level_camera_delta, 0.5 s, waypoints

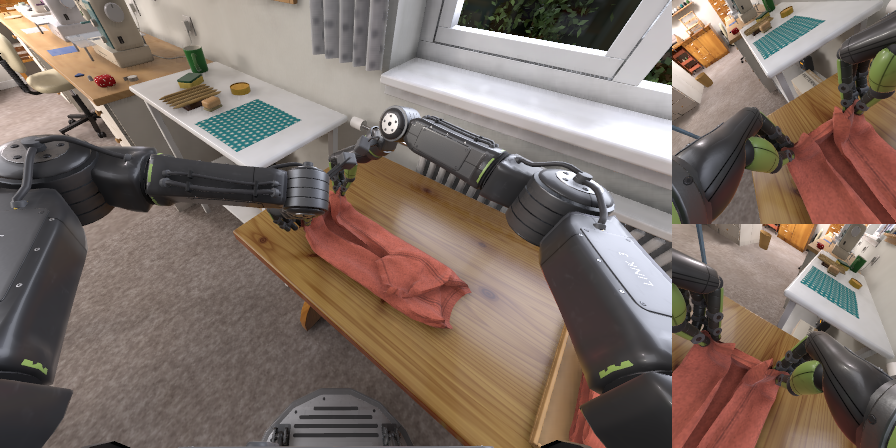R 9 443 503, -14 97 -18, -79 0 61, 0, tips 12 39 125, 24 47 125, 2 51 128, -13 47 122, -28 49 109. L -74 443 401, 16 98 15, 69 0 -73, 0, tips 16 -38 125, 22 -53 126, 4 -50 126, -13 -47 122, -28 -49 109. Base. Head 0 49. Camera 513, 0 75 66, 100 0 0

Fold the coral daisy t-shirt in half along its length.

R509487493t505524490i495490496m502490495r500501500l500500500 L509487494t501479491i498516494m500506497r500500500l500499500 B500500500
